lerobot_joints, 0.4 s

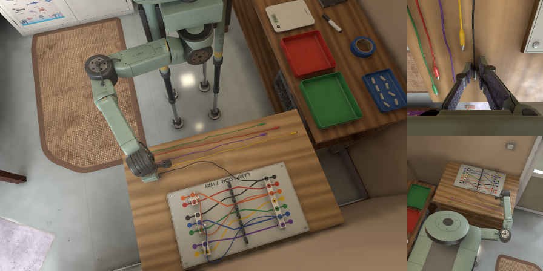R joints 88 96 -90 104 -84 89 -72, 630 -286 18, -1 0 -100, 100 -2 -1, 14. Torso joints 593. Base. Camera 851 -136 1038, -31 8 -95, 26 96 0
{"j1.pos": 87.6, "j2.pos": 95.6, "j3.pos": -89.6, "j4.pos": 104.3, "j5.pos": -84.3, "j6.pos": 89.3, "j7.pos": -72.4, "grip.pos": 11, "t1.pos": 592.6, "forward.pos": 0.0, "left.pos": 0.0, "turn_left.pos": 0.0}

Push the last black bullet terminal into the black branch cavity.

{"j1.pos": 87.6, "j2.pos": 95.6, "j3.pos": -89.6, "j4.pos": 104.3, "j5.pos": -84.3, "j6.pos": 89.3, "j7.pos": -72.4, "grip.pos": 0, "t1.pos": 592.6, "forward.pos": 0.0, "left.pos": 0.0, "turn_left.pos": 0.0}
